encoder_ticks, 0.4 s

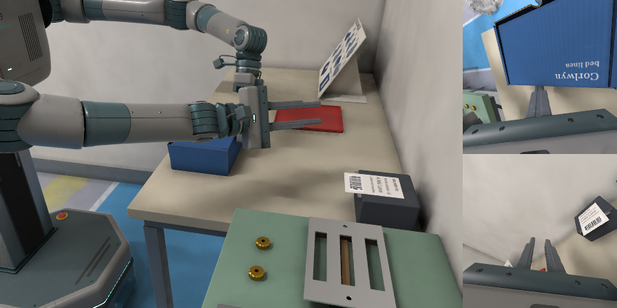R joints 80 32 -95 73 -42 -15 15, 937 -117 974, 86 50 -6, 15 -37 -92, 26. L joints 87 13 -93 59 -73 68 41, 756 -20 845, -1 -42 -91, 0 91 -42, 0. Torso joints 624. Base. Camera 923 -908 1313, -19 85 -50, 98 21 -1
2961,2416,962,2884,1574,1878,2218,26,3034,2197,994,2715,1221,2826,2514,0,624,0,0,2048

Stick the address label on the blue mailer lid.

2921,2381,961,2837,1797,1710,2218,26,3035,2197,994,2716,1221,2827,2514,2,622,0,0,2048
